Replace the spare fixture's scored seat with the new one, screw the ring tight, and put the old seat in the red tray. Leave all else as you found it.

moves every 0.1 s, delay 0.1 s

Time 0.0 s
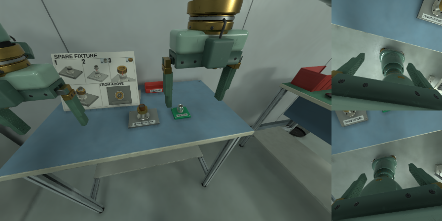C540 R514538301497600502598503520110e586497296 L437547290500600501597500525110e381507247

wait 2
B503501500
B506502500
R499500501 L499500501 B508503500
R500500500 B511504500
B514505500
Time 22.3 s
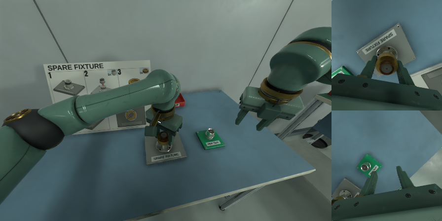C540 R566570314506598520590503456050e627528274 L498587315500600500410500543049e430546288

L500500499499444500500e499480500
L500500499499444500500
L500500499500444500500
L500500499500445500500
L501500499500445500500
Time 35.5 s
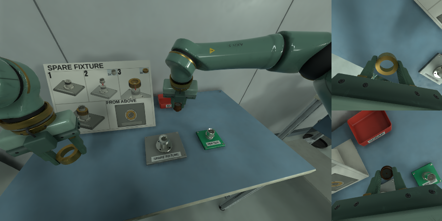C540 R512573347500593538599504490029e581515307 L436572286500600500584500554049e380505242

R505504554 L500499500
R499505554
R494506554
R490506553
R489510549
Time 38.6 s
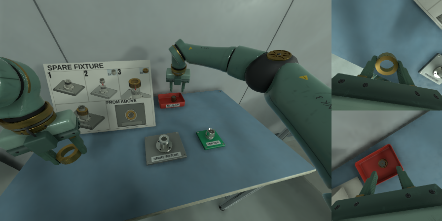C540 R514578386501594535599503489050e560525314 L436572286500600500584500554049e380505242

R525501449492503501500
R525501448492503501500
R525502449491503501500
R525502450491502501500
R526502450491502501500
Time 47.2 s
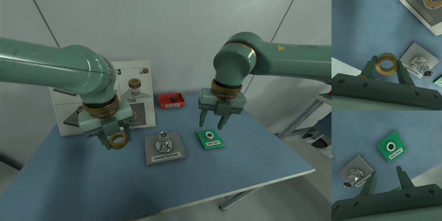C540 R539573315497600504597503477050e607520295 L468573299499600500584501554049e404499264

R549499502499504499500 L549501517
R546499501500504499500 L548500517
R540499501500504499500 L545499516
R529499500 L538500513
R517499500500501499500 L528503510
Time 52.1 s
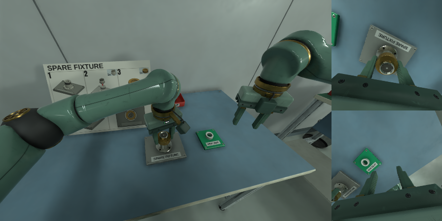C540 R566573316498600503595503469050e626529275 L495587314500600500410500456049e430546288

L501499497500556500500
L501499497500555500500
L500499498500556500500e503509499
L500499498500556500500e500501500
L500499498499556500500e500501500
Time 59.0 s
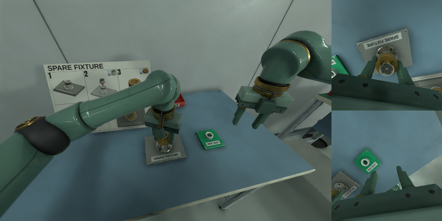C540 R565573316498600503595503469050e626529276 L497587315500600500407500537049e431552288

L500499499500555500500e502504500
L500499499500552500514e500499500
L500499499500533500509
L500499499500512500500
hold
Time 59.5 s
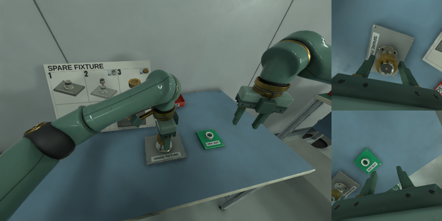C540 R565573316498600503595503469050e626529276 L499587313499600500472500596058e433555287

L500500500500496500500
L500500500500477500500
L500500499500456500500
L500499499500446500500
L499499500500444500500
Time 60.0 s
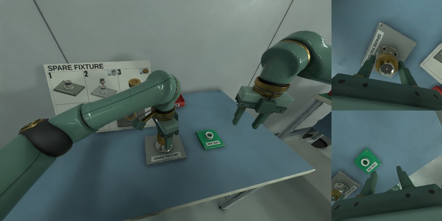C540 R565573316498600503595503469050e626529276 L499588314499600500444500583058e431552288

L500499500500444500500
L500499499500444500500e496481500
L500499499500444500500
L499499499500445500500
L500499500500445500500
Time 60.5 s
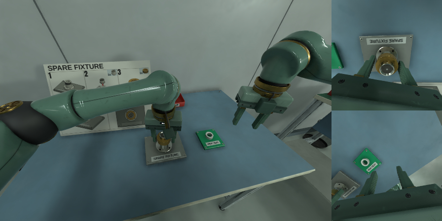C540 R565573316498600503595503469050e626529276 L496587314500600499400500503058e429540288

L500499500500445500500
L500499500500444500500
L500499499500445499500
L500499499500445500500
L500499499500445500500
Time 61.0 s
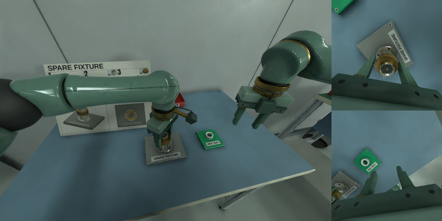C540 R565573316498600503595503469050e626529276 L495587312501600500457500410058e429528287

L500499500500445500500
L500499499500444500500
L500499499500444500500
L500499499500445500500
L500499500500445499500
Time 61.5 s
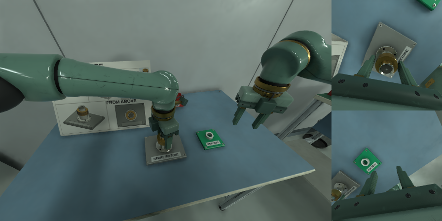C540 R566573316498600503595503469050e626529276 L496587310500600500556500417058e433516284

L500499500500445500500
L500499499500445500500
L500499499500445500500e509485493
L500499499500444500500e504494497
L499499500500448499500e500501501
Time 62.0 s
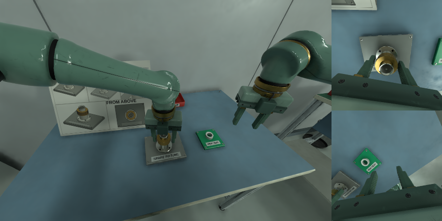C540 R565573316498600503595503469050e626529276 L498587310500600501600500507058e438506280

L499500500500468499500
L500500499500488500500
hold
L500499500500501500460
L500499500500501500460
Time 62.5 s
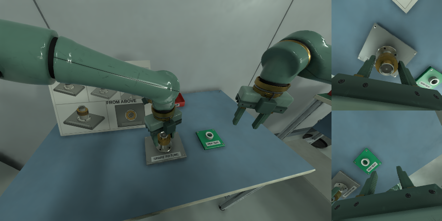C540 R565573316498600503595503469050e626529276 L499587310500600501584500554058e439506280

L500499500500500500460
L500499500500500500490
L500499500500500500490
L500499500500500500490
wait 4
L500499500500523500500
L500499500500547500500
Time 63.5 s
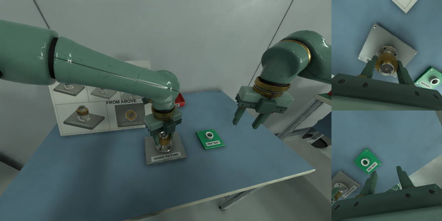C540 R566573316498600503595503469050e626529276 L499587310500600500586500550049e439506280

L500499500500556499500
L500499500500556499500
L500499500500555499500
L500499500500555499500
L500499499500555499500
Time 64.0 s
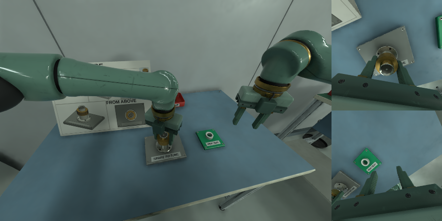C540 R566573316498600503595503469050e626529276 L497587309500600500588500452049e432517284

L500499499500556499500
L500500499500556499500
L500500499500555499500
L500500499500556500500
L501500499500556500500
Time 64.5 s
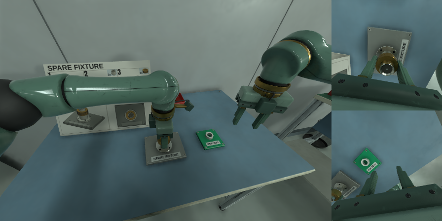C540 R565573316498600503595503469050e626529276 L495587311501600500503500400049e429529287

L500499499500555500500
L500499500500555500500
L500499499500556500500
L500499499500556500500
L500499499500555500500e504524500
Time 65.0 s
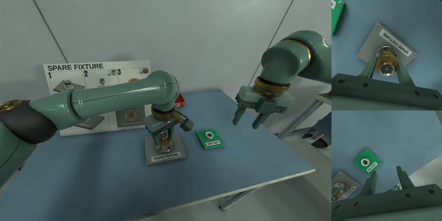C540 R566573316498600503595503469050e626529276 L495588314500600500415500447049e429541288

L500499499500556500500
L500499499500556500500
L500499499500556500500
L500499499500555500500
L500499499500556500500
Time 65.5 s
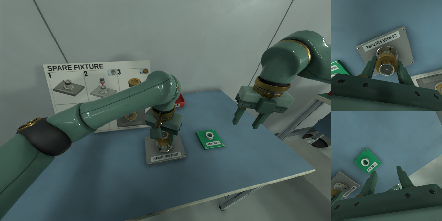C540 R565573316498600503595503469050e626529276 L498588314500600500412500547049e431552288

L500499499500556500500e503506499
L500499499500552500514e499497500
L500499499500532500509
L500499500500511500500
hold
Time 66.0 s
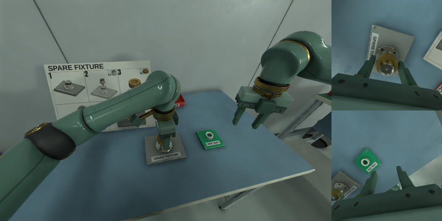C540 R565573316498600503595503469050e626529276 L499588314499600500473500596058e433556287

L500500499500496500500
L500500499500477500500
L500499499500456500500
L499499499500445500500
L499499499500444500500
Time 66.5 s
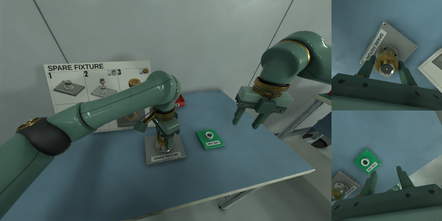C540 R565573316498600503595503469050e626529276 L499588314499600500435500576058e431552288

L500499499500444500500
L500499500500445500500
L500499500500445500500
L500499500500444499500
L500499499500444499500
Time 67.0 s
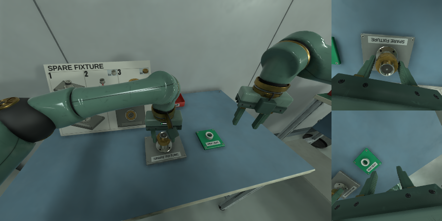C540 R565573316498600503595503469050e626529276 L496588314500600500402500482058e429539288

L500499499500445500500
L500499499499445500500e501482498
L500499500499445500500
L500500500500444500500
L500499499500445500500
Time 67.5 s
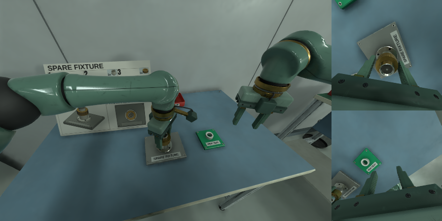C540 R566573316498600503595503469050e626529276 L495588312501600499466500406058e429528287

L500499499500445500500
L500499499500444500500
L500499499500444500500
L500499499500445500500
L500499500500444500500
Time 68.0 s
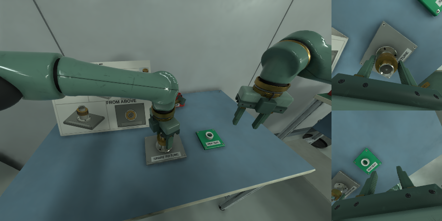C540 R566573316498600503595503469050e626529276 L496588310501600501564500423058e433516284

L500499500500445500500e512477491
L500499499500445499500
L500499499500444500500e508487494
L499499500500445500500e503496498
L499500500500449500500e499502501
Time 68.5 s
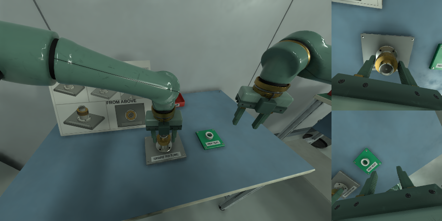C540 R565573316498600503595503469050e626529276 L498588310500600501599500517058e438506280

L500500499500467500500
hold
hold
L500499500500500499460
L499499500500500499460
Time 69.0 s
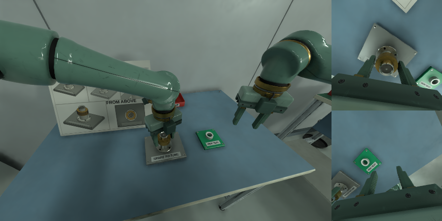C540 R565573316498600503595503469050e626529276 L499588310500600501584500554058e439506280

L500500500500500500460
L500500500500501500490
L500500500500501500490
L500500500500500500490
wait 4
L500500500500523500500
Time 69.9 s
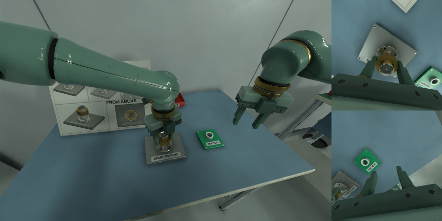C540 R566573316498600503595503469050e626529276 L499588310500600500584500554049e438506280

L500500499500546500500
L500500499500555500500
L500500499500555500500
L500500500500555500500
L500499500500555500500
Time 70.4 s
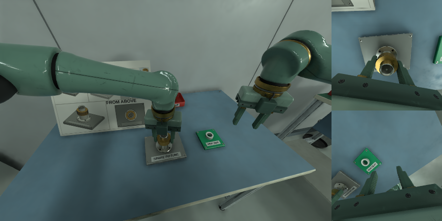C540 R566573316498600503595503469050e626529276 L497588309500600500598500482049e433515284

L500499500500555500500
L500500500500555500500
L500500500500555500500
L500499500500555499500
L500500500500556499500
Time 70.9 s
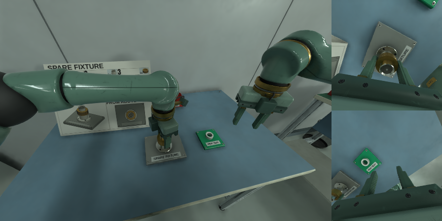C540 R566573316498600503595503469050e626529276 L495588310500600500535500406049e430527287

L500500500500556500500
L500499499500555500500
L500500499500555500500
L500500499500555500500
L500500499500555500500
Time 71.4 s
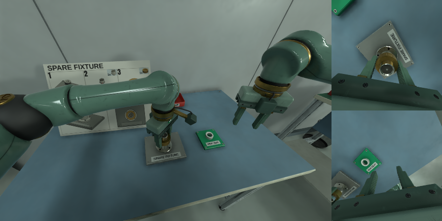C540 R566573316498600503595503469050e626529276 L495588313500600499437500422049e429538288

L500500499500554500500
L500499499500554500500
L500499499500551500500e505521499
L500499499500546500500
L500499499500541500500
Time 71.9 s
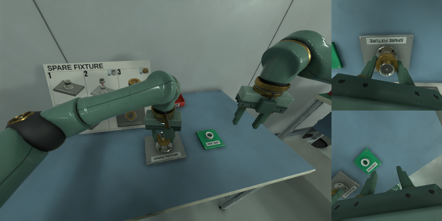C540 R565573316498600503595503469050e626529276 L497588314500600499401500511049e430549288

L500499499500536500500
L500499499500532500500
L500499499500528500500
L500500499500524500500e501503500
L500500499500519500500
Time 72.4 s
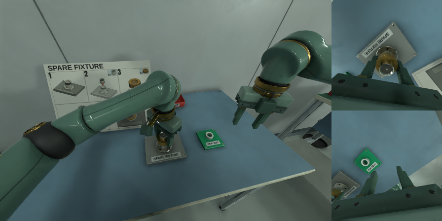C540 R565573316498600503595503469050e626529276 L498588314499600500427500568049e433556287

L500500500500513500500
hold
hold
L500500499500501500520
hold
hold
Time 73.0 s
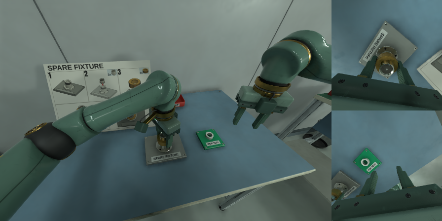C540 R566573316498600503595503469050e626529276 L499588314499600500440500580049e433556287

hold
hold
L500499500
L500497500
L500491500
L499482499
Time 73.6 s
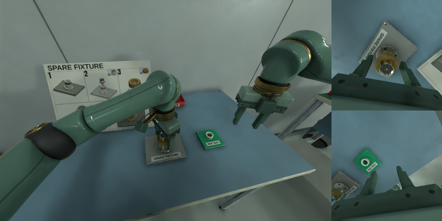C540 R566573316498600503595503469050e626529276 L499587314499600500441500580070e433556287

L499473499
L498467498e495464502
L488469492e484465499
L475475486
L464485480
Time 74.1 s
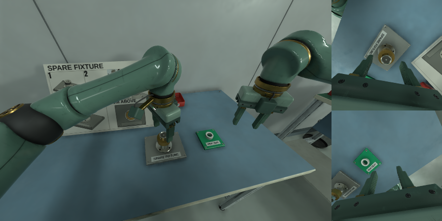C540 R565573316498600503595503469050e626529276 L496574313499600500441499580070e429541288

L458492476
L457496475
L460497477
L470498482
L481499488e480493489
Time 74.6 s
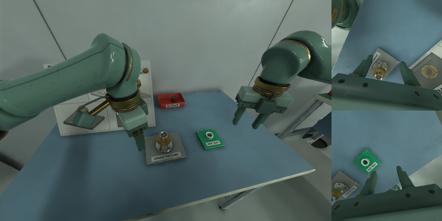C540 R566573316498600503595503469050e626529276 L476569301500600501440499580070e407537281

L491500494e490493494
L497500498e497496498
hold
hold
hold
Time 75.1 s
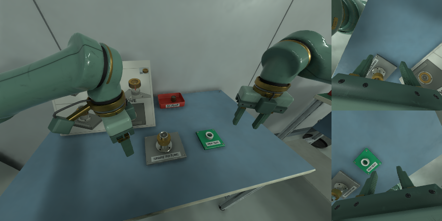C540 R566573316498600503595503469050e626529276 L471569298499600500441500580070e402534278

hold
hold
hold
hold
hold
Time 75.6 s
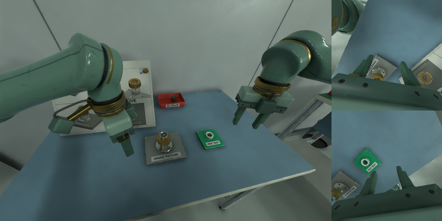C540 R566573316498600503595503469050e626529276 L471569298499600500440500580070e402534278

hold
hold
hold
hold
hold
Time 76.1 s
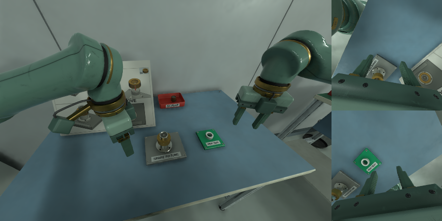C540 R566573316498600503595503469050e626529276 L471569298499600500440500580070e402534278

done
